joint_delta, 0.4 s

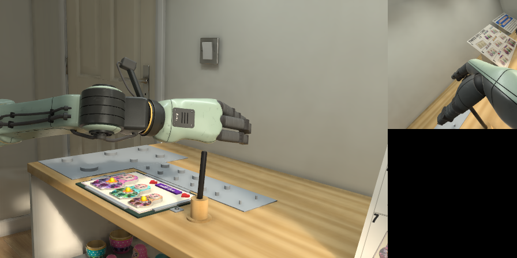R joints 87 38 63 71 -64 2, 360 -699 995, 93 18 -33, 22 -97 10, 107, tips 19 -8 149, 27 115 152, 5 120 150, -17 121 145. Torso joints 593. Camera -414 -1090 1140, 86 48 -18, 49 -87 3

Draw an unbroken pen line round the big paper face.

R487468479596574539500t500500500i500505498r500500500
